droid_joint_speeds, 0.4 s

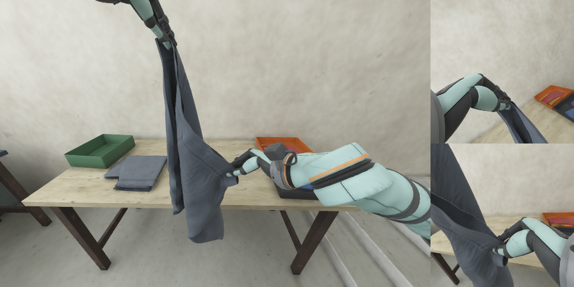R joints 74 58 -32 136 82 -90 142, 453 -35 1130, 14 79 -60, 99 -15 3, 0, tips 13 32 105, 19 41 105, 2 38 105. L joints 120 63 -43 94 106 -93 89, 510 87 1391, 39 -45 -80, -87 10 -48, 0, tips 12 -33 106, 18 -43 106, 3 -43 106. Torso joints 200. Base. Head 0 18. Camera 183 0 1352, 88 0 -47, 0 -100 0

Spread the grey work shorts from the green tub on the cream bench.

[0.02, 0.31, 0.12, -0.04, 0.21, 0.01, -0.54, 1.00, 0.000, 0.000, 0.000, 0.000, 0.000, 0.000, 0.000, 0.000, 0.000, -0.20, 0.21, 0.00, 0.31, -0.05, 0.07, 0.12, 1.00, 0.000, 0.000, 0.000, 0.000, 0.000, 0.000, 0.000, 0.000, 0.000, 0.000, 0.000, 0.000, 0.000, 0.00, 0.00]
